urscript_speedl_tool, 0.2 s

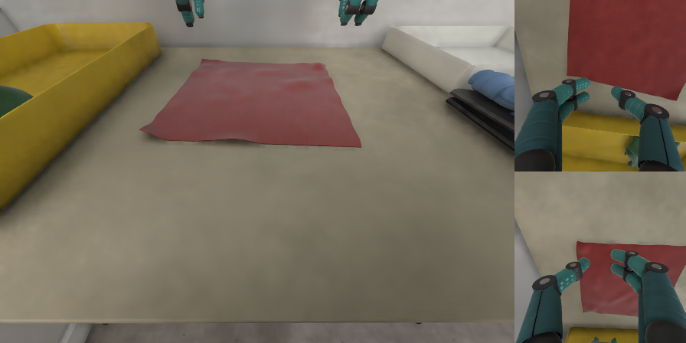R 151 49 397, -1 100 6, 0 6 -100, 30, tips 0 -24 146, 12 23 147, -12 23 147. L -110 50 396, 0 100 7, 8 7 -99, 31, tips 0 25 145, 12 -23 147, -12 -23 147. Base. Head 0 49. Camera 157, 0 75 66, 100 0 0

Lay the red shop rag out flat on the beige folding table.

speedl(in_tool([-0.001, 0.003, 0.052, 0.03, 0.00, 0.00]), a=5) # right
rq_move(193) # right
set_thumb([0.000, 0.000, 0.000]) # right
set_index([0.000, 0.000, 0.000]) # right
set_middle([0.000, 0.000, 0.000]) # right
speedl(in_tool([-0.002, 0.002, 0.050, 0.03, -0.04, 0.00]), a=5) # left
rq_move(193) # left
set_thumb([0.000, 0.000, 0.000]) # left
set_index([0.000, 0.000, 0.000]) # left
set_middle([0.000, 0.000, 0.000]) # left
set_base([0.000, 0.000, 0.00])
set_head([0.00, 0.00])
